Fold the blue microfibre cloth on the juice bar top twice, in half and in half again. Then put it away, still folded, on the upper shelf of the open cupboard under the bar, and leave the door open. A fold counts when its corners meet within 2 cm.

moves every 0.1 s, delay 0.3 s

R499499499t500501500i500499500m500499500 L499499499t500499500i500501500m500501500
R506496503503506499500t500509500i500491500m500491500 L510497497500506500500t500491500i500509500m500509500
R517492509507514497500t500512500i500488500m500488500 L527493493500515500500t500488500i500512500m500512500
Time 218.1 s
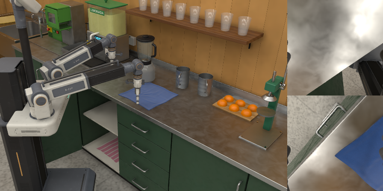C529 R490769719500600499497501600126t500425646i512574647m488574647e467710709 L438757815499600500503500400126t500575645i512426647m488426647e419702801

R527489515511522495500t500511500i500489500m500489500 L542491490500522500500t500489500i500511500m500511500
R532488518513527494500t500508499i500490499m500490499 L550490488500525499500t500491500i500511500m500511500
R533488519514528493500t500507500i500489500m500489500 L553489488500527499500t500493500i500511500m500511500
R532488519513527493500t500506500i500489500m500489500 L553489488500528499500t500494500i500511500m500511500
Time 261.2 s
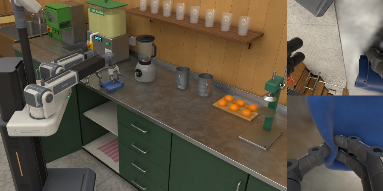C529 R444786818515596524423527442001t500487645i512506645m488504646e422727781 L402787802508585448580526554090t500555645i512447646m488447647e384733813

hold
hold
L500492498
L500485500
L498481506502500499500
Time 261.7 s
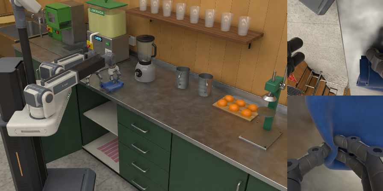C529 R444786818515596524423527442001t500487645i512506645m488504646e422727781 L402787801507584446580528553090t500554646i512447646m488447647e385734813

L496481514504499498500
L494484524506498496500t500499499
L493486531507497494500
L494489529507497495500
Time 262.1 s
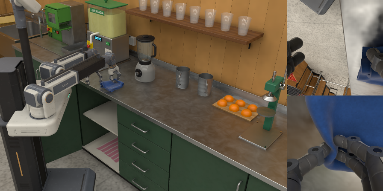C529 R444786818515596524423527442001t500487645i512506645m488504646e422727781 L402782802507584447580527554090t500555646i512447646m488447647e385730813

L495492522506498496500
L497495511
L499497503
hold
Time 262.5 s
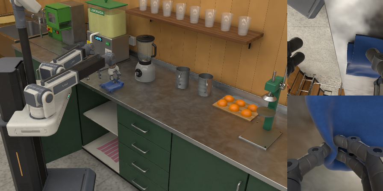C529 R444786818515596524423527442001t500487645i512506645m488504646e422727781 L400777814515588455579517559089t500554645i512447646m488447647e380724819

hold
hold
hold
L499500499
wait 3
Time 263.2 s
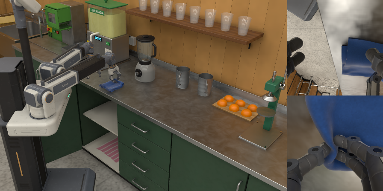C529 R444786818515596524423527442001t500487645i512506645m488504646e422727781 L400776817517589458579513560089t500554645i512447646m488447647e379723820

R493484492498499501500 L490495506502500498500t500509500i500492500m500492500
R487469485495498502500 L480492513503501495500t500518500i500487500m500487500
R482458481494498503500 L473489518504501494500t500517501i500480500m500480500
R480454479493498503500 L471488520505502494500t500512501
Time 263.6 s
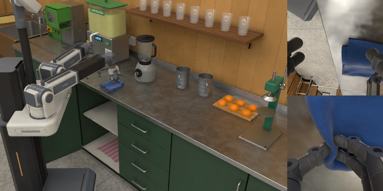C529 R444784817514596523423525441001t500487645i512506645m488504646e422725780 L398775818518589458579512560092t500555645i512446647m488446647e377722821

R479452478492498504500 L472489519505502494500
R479453477491498504500 L476491516504501495500t500504499
R476459472492497504500 L482492512503501496500t500502499
R471468467493497503500 L488494508502501498500
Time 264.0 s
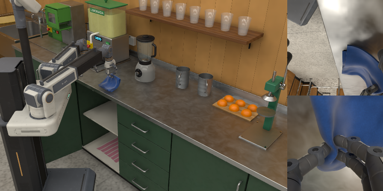C529 R436766808509599514424516437001t500487645i512506645m488504646e417708777 L387771827525590463581501558126t500573646i512426646m488426647e365719825

R466483462495497503500 L493496503
R463496460496497503500
R462502458497497502500 L500499499
R463504459498497502500
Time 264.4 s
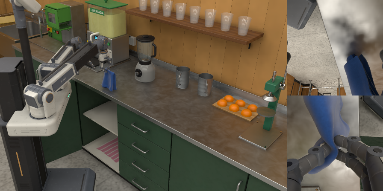C529 R424753795505600505426507433001t500487645i512506646m488504646e409697770 L381769831528590466582496557126t500575645i512426646m488426647e359717827

R466504462498498502500
R470503466498498502500
R477502474498498502500
R485501482
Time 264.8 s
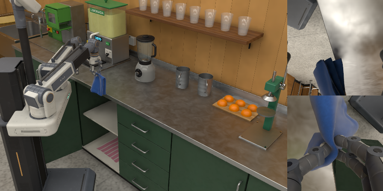C529 R410754780502600503428503431001t500487645i512506646m488504646e399699758 L381769831528590466582496557126t500575645i512426646m488426647e359717827

R493500491
hold
hold
R500499499500499500500
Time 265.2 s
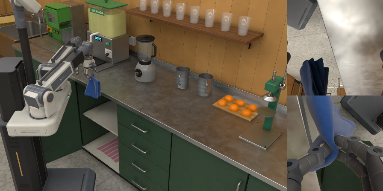C529 R401756770500600501429501430001t500487645i512506646m488504646e390701747 L381769831528590466582496557126t500575645i512426646m488426647e359717827

hold
hold
hold
hold
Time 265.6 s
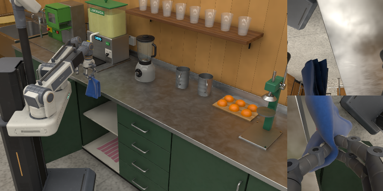C529 R401756770500600501429501429001t500487645i512506646m488504646e390701747 L381769831528590466582496557126t500575645i512426646m488426647e359717827

R500514499501499499500
R500530499501498498500
R500541499502498498500
R501543501503498497500
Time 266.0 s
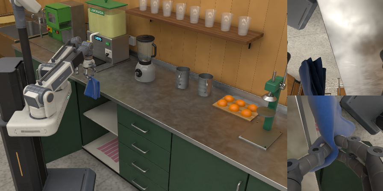C529 R401756770500600501430501429001t500487645i512506646m488504646e390701747 L381769831528590466582496557126t500575645i512426646m488426647e359717827

R506538506505498495500
R512530511507497493500
R518519517509497490500
R522510520511497488500
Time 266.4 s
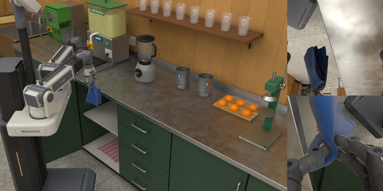C529 R402776772505600505432507427001t500487645i512506646m488504646e388717745 L381769831528590466582496557126t500575645i512426646m488426647e359717827

R525504523511496488500
R526503524511496488500
R526502524512497488500
R525501524511497488500
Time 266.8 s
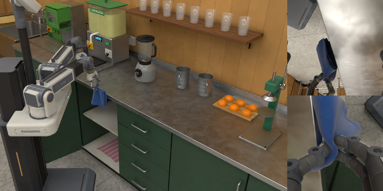C529 R412782780519596519438527426001t500487645i512506646m488504646e389724746 L381769831528590466582496557126t500575645i512426646m488426647e359717827

R526500525508498491500
R527500526506499494500
R527500526504499496500
R526500526503499496500
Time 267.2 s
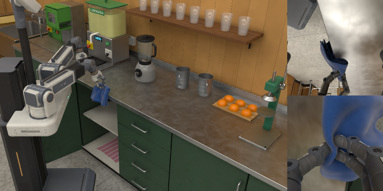C529 R423783792532589533447546429001t500486646i512505645m488504646e392728749 L381769831528590466582496557126t500575645i512426646m488426647e359717827

R526500527504500496500
R527500526504500496500
R526499525503499497500
R524499524503499497500
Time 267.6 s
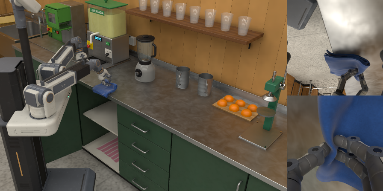C529 R433784802536586537450551431001t500486646i512505645m488504646e398730756 L381769831528590466582496557126t500575645i512426646m488426647e359717827

R519499519503500497500m500484492
R514500513502500498500
R507499506
R502499502501499499500
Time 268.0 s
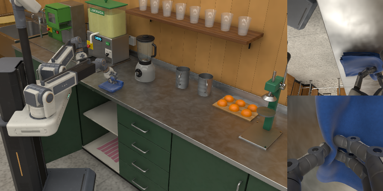C529 R444784813539582541452556433001t500486646i512505645m488504646e407732765 L381769831528590466582496557126t500575645i512426646m488426647e359717827

hold
hold
R497485491497502503500
R494471482494504508500
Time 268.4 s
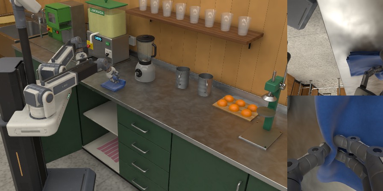C529 R447784816540581542453558433001t500486646i512505645m488504646e410733768 L381769831528590466582496557126t500575645i512426646m488426647e359717827

R492461476493506511500
R491458474492507512500
R491456473491507513500
R491456473490506513500
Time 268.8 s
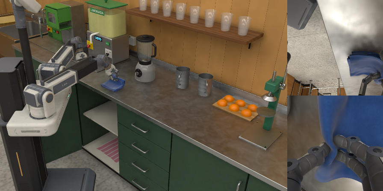C529 R445777812536586536447551432001t500486646i512505645m488504646e410726767 L381769831528590466582496557126t500575645i512426646m488426647e359717827

R491461470490506513500
R492467465491507512500
R492478457493507510500
R491489451495507507500
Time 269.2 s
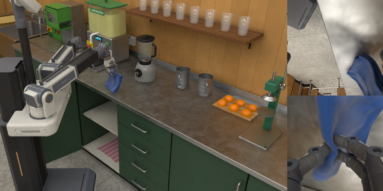C529 R441760800523595522433531433001t500487646i512505645m488504646e413707765 L381769831528590466582496557126t500575645i512426646m488426647e359717827

R491497447495507506500
R491500446495507505500
R492501446496507505500
R492501446496506505500
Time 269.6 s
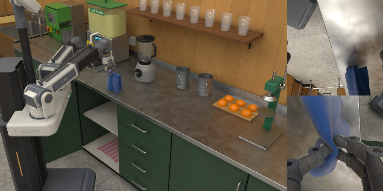C529 R437752779511599511422515439001t500487645i512505645m488505646e415698752 L381769831528590466582496557126t500575645i512426646m488426647e359717827

R492502446495506505500m500482491
R493506448495507505500
R494518457496506504500
R495531468498504503500
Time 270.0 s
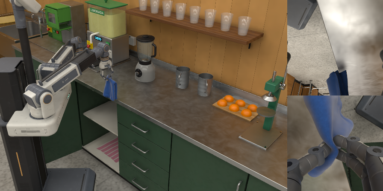C529 R433753756505600504416506446001t500487645i512505645m488505647e414699734 L381769831528590466582496557126t500575645i512426646m488426647e359717828

R497541481
R500545492
R506544501
R512538508501500499500
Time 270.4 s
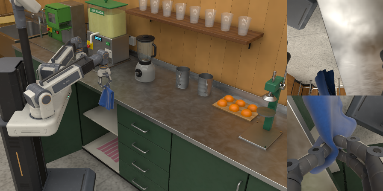C529 R431766742501600501412501452001t500487645i512505645m488505647e413709723 L381769831528590466582496557126t500575645i512426646m488426647e359717827

R519525516503500497500
R524513523504500496500
R527505526505500495500
R528502527505500495500
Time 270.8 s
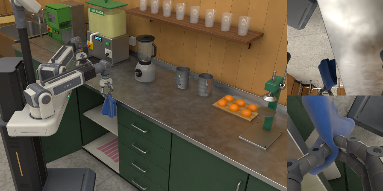C529 R436782745502600502413503451001t500487645i512505645m488505647e417722726 L381769831528590466582496557126t500575645i512426646m488426647e359717827

R528500527505501495500
R528500527505501495500
R527500527505500495500
R527501526505500495500
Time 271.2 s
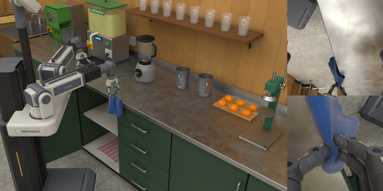C529 R448784757508599509413512452001t500487645i512505645m488505647e425724734 L381769831528590466582496557126t500575645i512426646m488426647e359717827

R528501526505500495500
R528501527505500495500
R528501527505500496500
R527501527505500496500
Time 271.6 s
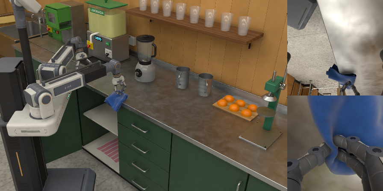C529 R459785767514598514414519453001t500487645i512505645m488505647e431725740 L381769831528590466582496557126t500575645i512426646m488426647e359717827

R527500525504500495500
R525500524504500495500
R520500519504500496500
R514500513503501498500
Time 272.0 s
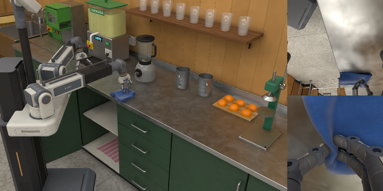C529 R471786780520596520415527454001t500487645i512505645m488505646e440726748 L381769831528590466582496557126t500575645i512426646m488426647e359717827

R506499505
hold
hold
R500499499
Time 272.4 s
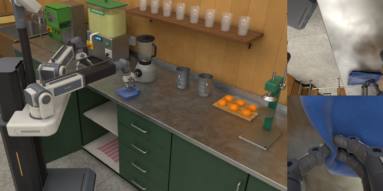C529 R479786787523594524416532456001t500487645i512505645m488505646e446728755 L381769831528590466582496557126t500575645i512426646m488426647e359717827

L501499498t500495500i500505500m500504500
L512499492501502501500t500488500i500512500m500512500
L525500485501505503500t500488500i500512500m500512500
L536501479500507505500t500490500i500511500m500511500
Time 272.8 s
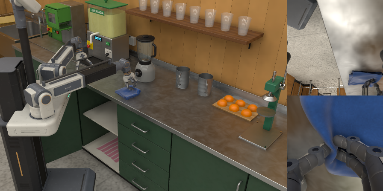C529 R479786787524594524416532456001t500487645i512505645m488505646e446728754 L381769831528590466582496557126t500575645i512426646m488426647e359717827

L541502476500507506500t500493500i500511500m500511500
L543502474501507505500t500494500i500504500m500504500
L542502473501508505500t500495500i500504500m500504500
L541503471502508504500t500500501m500501500
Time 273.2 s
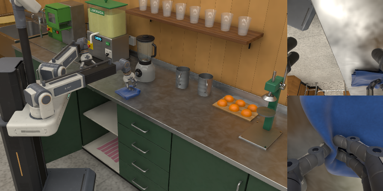C529 R479786787524594524416532456001t500487645i512505645m488505646e446728754 L395770823519591464587502550102t500560646i512441647m488441647e374717822

L539503469503508503500t500496501i500509500m500508500
L537504467503509502500t500498500i500502500m500503500
R499498499 L536504466504509501500t500499499m500501500
L532504468504508500500t500491499i500506500m500506500
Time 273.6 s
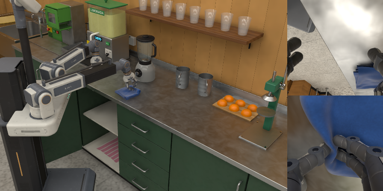C529 R479786787524594524416532456001t500487646i512505645m488505646e446728754 L412772811508594466592507539094t500557647i512446647m488446647e393718812

L528503471504507500500t500499500i500499500m500499500
L523502476503506500500t500496500i500503500m500503500
L517501482502504500500t500504500i500496500m500496500
L508500491
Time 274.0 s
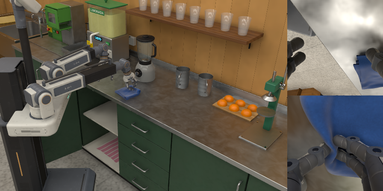C529 R479786787524594524416532456001t500487646i512505645m488505646e446728754 L426775798502596471596506528083t500551646i512451647m488451647e406719800

L502499497500501499500
hold
hold
hold
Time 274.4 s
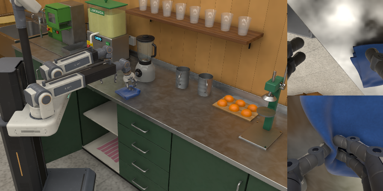C529 R479786787524594524416532456001t500487646i512505645m488505646e446728754 L431775794501596472597506524089t500554646i512448647m488448647e411719795

hold
hold
L498498499
hold
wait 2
